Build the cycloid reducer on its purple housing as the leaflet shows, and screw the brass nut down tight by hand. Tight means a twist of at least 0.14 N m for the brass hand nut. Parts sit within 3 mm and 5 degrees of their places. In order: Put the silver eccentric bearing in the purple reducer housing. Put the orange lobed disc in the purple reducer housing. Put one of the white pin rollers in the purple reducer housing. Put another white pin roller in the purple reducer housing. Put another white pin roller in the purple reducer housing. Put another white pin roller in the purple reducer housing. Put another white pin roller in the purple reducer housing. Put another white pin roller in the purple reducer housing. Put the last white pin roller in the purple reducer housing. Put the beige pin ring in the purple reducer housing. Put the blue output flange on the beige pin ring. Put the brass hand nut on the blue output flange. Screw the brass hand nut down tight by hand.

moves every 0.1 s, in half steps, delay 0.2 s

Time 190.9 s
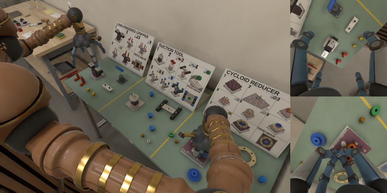C547 R556705346500600500577500564011t500485678i515500678m500515679r486500678e522587259 L396671504500600500559500419196t500610679i610500679m500390679r390500679e301642494

Rt500504498i493501496m500493497r507499496
Rt500501500i500501500m500500501r501500500
Rt500499500i501500500m500501500r499500500
Rt500499500i502500500m500502500r499500500
Rt500498499m500503499r498500499
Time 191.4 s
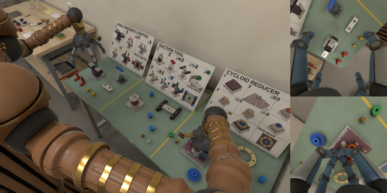C547 R556705347500600500577500564012t500484679i516500679m500515679r484500679e522588259 L396671504500600500559500419196t500610679i610500679m500390679r390500679e301642494

Rt500497499i503500500m500503500r498500499
Rt500495500i506500501m500507501r493500500
Ri508500501m500507501r495500500
Ri508500501m500508501
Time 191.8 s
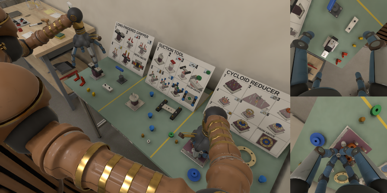C547 R556705346500600500577500564017t500481678i517500678m500517678r482500678e522588259 L396671504500600500559500419196t500610679i610500679m500390679r390500679e301642494

Rm500507501
R497498500i505500502
R497496500i504499502m499504502
R498496499m499502502
